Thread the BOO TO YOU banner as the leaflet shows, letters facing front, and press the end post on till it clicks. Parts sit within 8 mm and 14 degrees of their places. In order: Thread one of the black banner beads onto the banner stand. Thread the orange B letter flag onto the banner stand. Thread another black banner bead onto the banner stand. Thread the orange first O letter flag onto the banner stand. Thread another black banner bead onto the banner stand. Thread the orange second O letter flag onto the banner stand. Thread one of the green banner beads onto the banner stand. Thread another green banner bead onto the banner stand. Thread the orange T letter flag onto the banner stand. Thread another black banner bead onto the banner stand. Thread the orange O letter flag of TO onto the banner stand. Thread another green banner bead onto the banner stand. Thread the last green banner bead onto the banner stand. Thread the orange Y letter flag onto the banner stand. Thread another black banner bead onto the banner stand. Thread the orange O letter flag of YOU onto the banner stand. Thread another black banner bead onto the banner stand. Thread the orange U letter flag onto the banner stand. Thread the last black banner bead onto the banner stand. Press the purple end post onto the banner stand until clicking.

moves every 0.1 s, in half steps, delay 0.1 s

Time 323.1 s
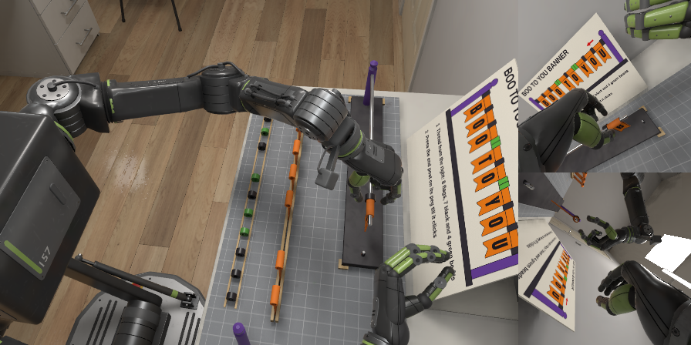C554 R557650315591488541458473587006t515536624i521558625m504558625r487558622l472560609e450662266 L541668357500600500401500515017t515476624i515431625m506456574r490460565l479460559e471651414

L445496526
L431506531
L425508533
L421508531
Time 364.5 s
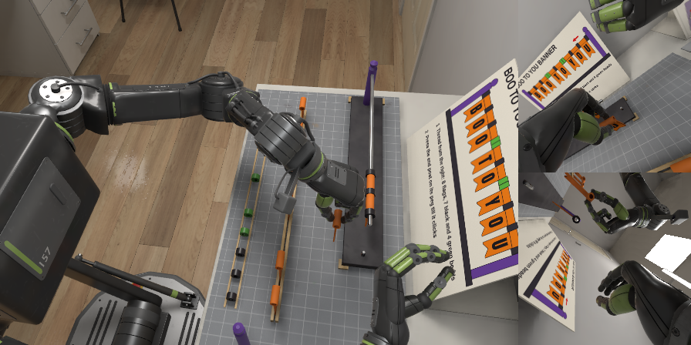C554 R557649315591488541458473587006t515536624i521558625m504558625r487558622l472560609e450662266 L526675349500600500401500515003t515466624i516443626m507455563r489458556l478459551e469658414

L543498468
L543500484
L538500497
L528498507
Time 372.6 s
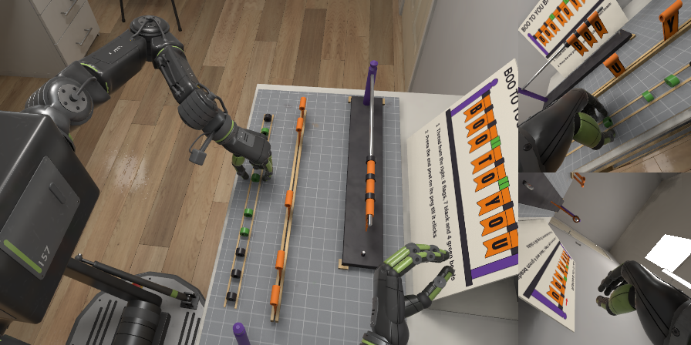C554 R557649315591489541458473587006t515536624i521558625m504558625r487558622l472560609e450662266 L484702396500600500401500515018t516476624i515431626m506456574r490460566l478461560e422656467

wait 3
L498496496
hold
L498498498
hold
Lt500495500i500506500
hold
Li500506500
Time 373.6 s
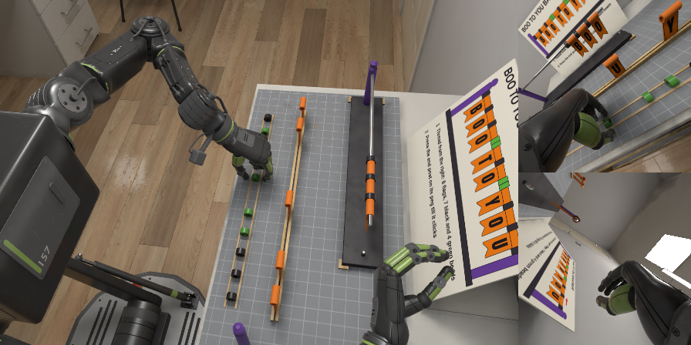C554 R557649315591489541458473587006t515536624i521558625m504558625r487558622l472560609e450662266 L484702395500600500401500515016t516475624i515432626m506456574r490460566l478461560e423656467

Lt499496500i500506500
Lt499496500i500506500
Lt500496500i501506500
Lt501498499i501504498
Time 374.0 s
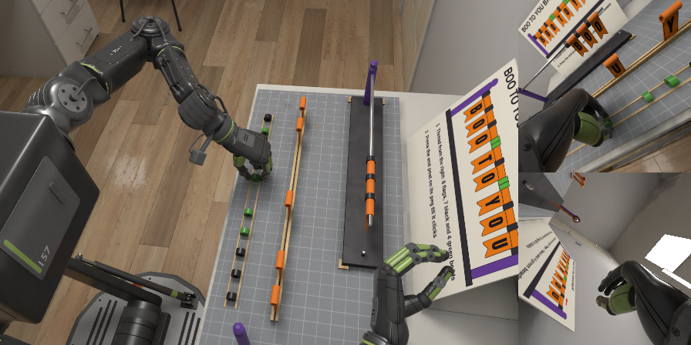C554 R557649315591489541458473587006t515536624i521558625m504558625r487558622l472560609e450662266 L484702396500600500401500515008t515470625i515439626m506456574r490460566l478461560e423656467

Lt501494498i501508497m500500498r500500498l500500498
Lt501489497i502511496m500500497r500500497l501500497
Lt501488497m500500497r500500497
Lt501488497i502511497m500500497r500500497l501499497
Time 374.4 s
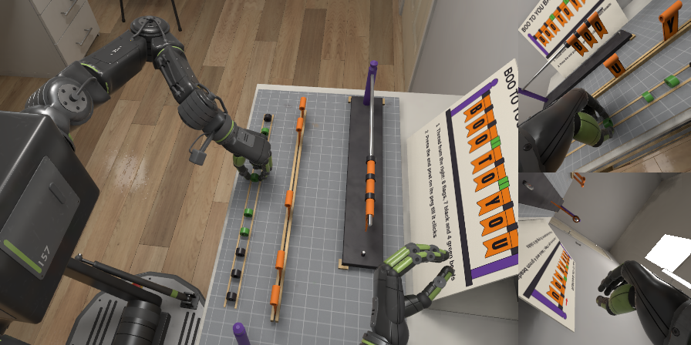C554 R557649315591489541458473587006t515536624i521558625m504558625r487558622l472560609e450662266 L484702396500600500401500515007t515470624i516441625m506456573r490460564l479461558e423656467

Lm500500497r500500497
Li501511496m500500497r500500497l500500498
Lm500500497r500499497l500500498
hold
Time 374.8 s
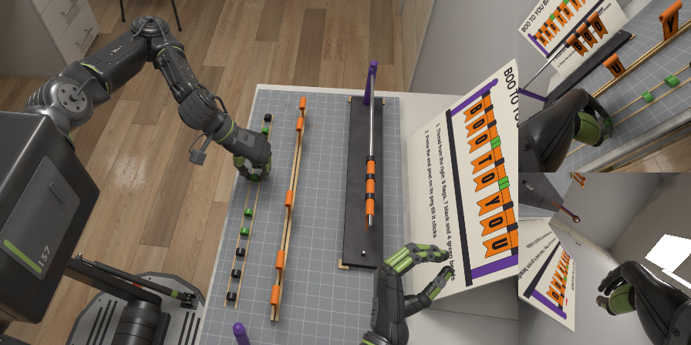C554 R557649315591489541458473587006t515536624i521558625m504558625r487558622l472560609e450662266 L484702396500600500401500515006t515469624i516441626m506456569r490460560l479460555e423656467

Lm500500497r500499498l500499498
L498494500
L498488500m500500497r500499498l500499498
L498478500
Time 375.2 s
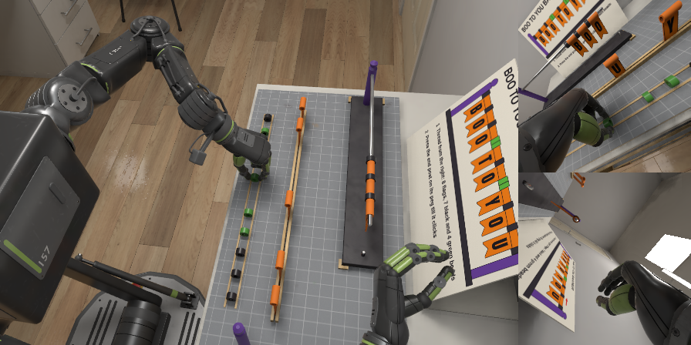C554 R557649315591489541458473587006t515536624i521558625m504558625r487558622l472560609e450662266 L484702396500600500401500515006t515470624i516441625m506456566r490459558l478459552e423656467

L498470500
L498460498m500499499r500499499
L498450498
L498440496
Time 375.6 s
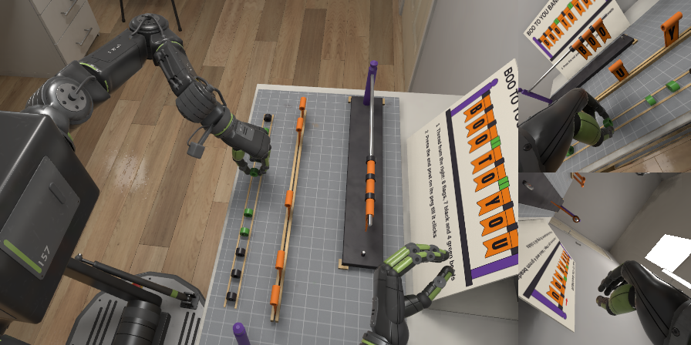C554 R557649315591488541458473587006t515536624i521558625m504558625r487558622l472560609e450662266 L484696396500600500401500515006t515470624i516441625m506455564r490458556l478458551e423654467

L500434492
L511430478e549508476
L525434461
L542456442
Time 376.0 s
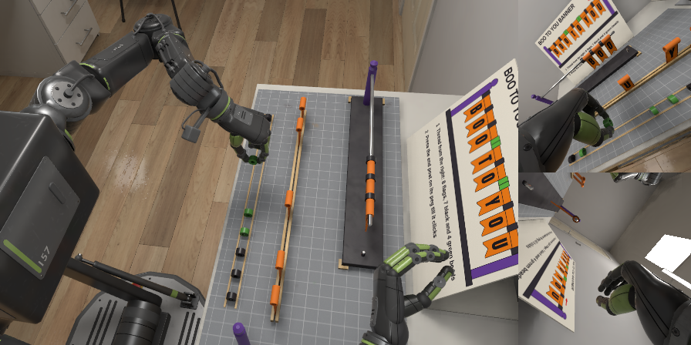C554 R557649315591488541458473587006t515536624i521558625m504558625r487558622l472560609e450662266 L485682394500600500401500515007t515470624i516441625m506455563r490458556l478458551e429654465

L553478428
L553488424
L551492426
L551496426
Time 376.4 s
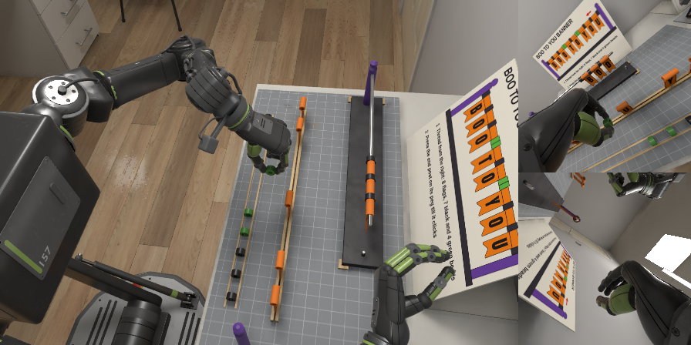C554 R557650315591489541458473587006t515536625i521558625m504558625r487558622l472560609e450662266 L496676379500600500401500515007t515470624i516441625m506455563r490458556l478458551e449660449

L551496426
L551494424
L551494424
L553496426
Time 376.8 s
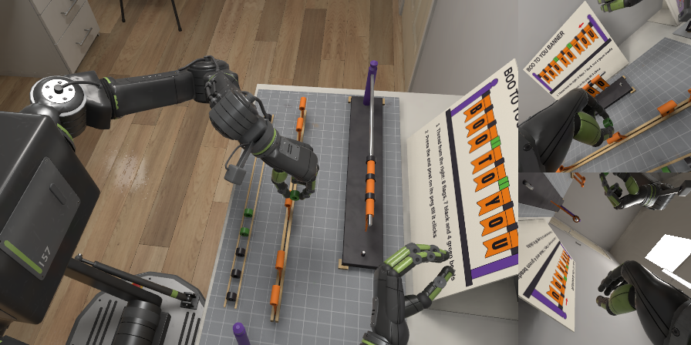C554 R557649315591489541458473587006t515536624i521558625m504558625r487558622l472560609e450662266 L508675363499600500401499515007t515470624i516441625m506455563r490458556l478458551e462661431

L557496428e533484429
L560498436
L564498444
L565500462
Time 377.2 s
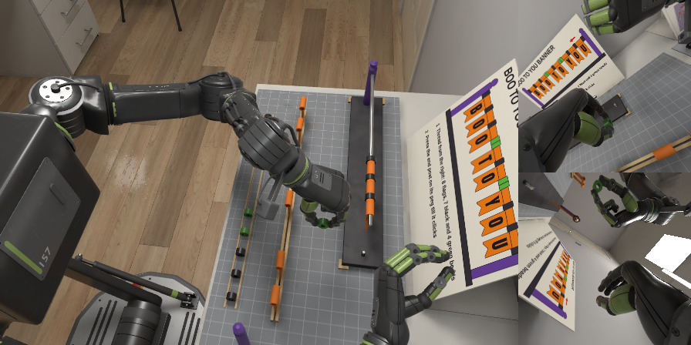C554 R557649315591488541458473587006t515536625i521558625m504558625r487558622l472560609e450662266 L521675347499600501401499515007t515470624i516441625m506455563r490458556l478458551e469658415

L563500480
L554498494t502488496i501510497r499499500
L546496502
L530498511
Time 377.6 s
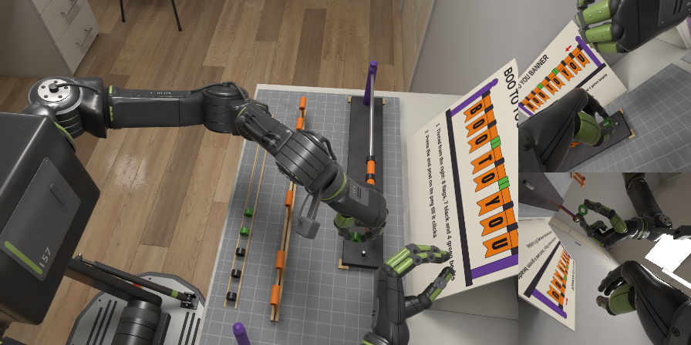C554 R557649315591488541458473587006t515536624i521558625m504558625r487558622l472560609e450662266 L535675341499600501401499515006t515469624i516441625m506455563r490457556l478458551e472655405

L515498519
L505498518
L502498512
hold
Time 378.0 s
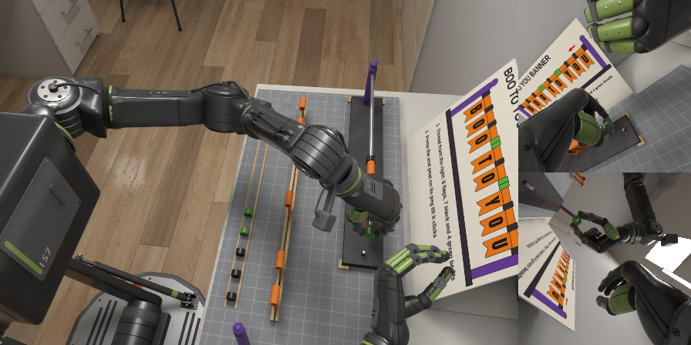C554 R557649315591488541458473587006t515536624i521558625m504558625r487558622l472560609e450662266 L539675344500600500401500515006t516468624i515440626m506455563r490457556l478458551e472654405

hold
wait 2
L498498502t500490497i502512496
L498498506
L498498506
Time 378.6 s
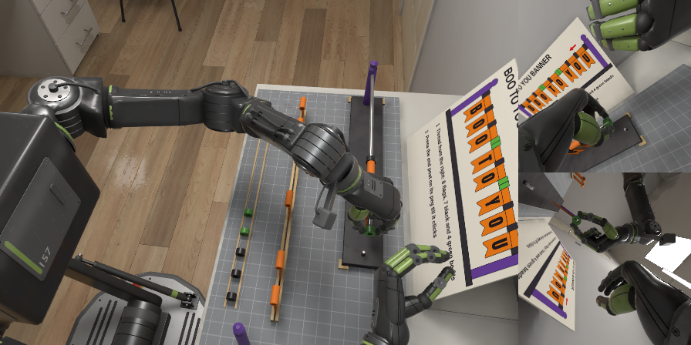C554 R557649315591488541458473587006t515536624i521558625m504558625r487558622l472560609e450662266 L540675344500600500401500515006t516468624i516440626m506455563r490457556l478458551e472654406

L500498506
L500498508
L500498508
L498498508
